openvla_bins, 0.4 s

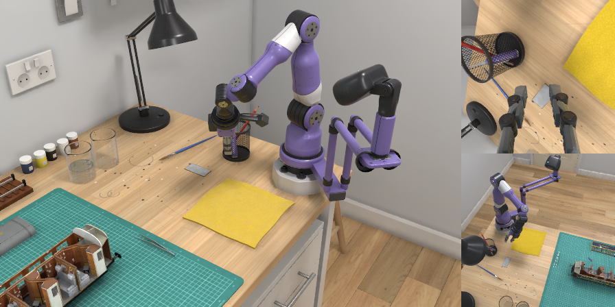R -7 -25 1359, 4 51 86, 1 86 -51, 27. Camera 807, 0 -85 -52

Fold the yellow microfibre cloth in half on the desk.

107 156 113 89 72 63 84
